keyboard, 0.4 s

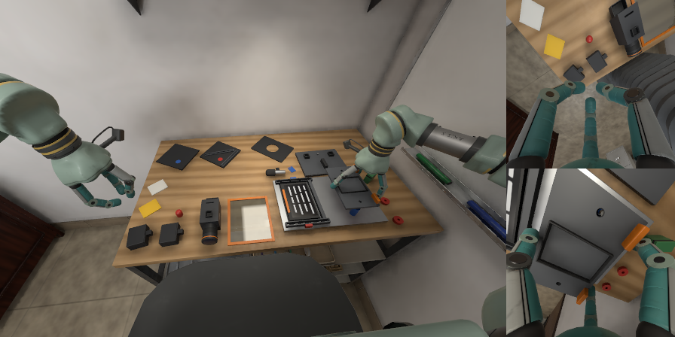R 361 494 405, 0 100 0, 99 0 11, 131, tips 0 -86 145, 57 35 148, -58 34 148. L -321 367 266, 18 98 2, 98 -18 10, 20, tips 0 18 147, 16 -9 147, -15 -9 147. Base. Head -6 46. Camera 1365, 0 72 69, 100 0 0

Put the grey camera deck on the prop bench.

R> a9 r4 w1 e1 x15 thumb 0 1 0 L> x1
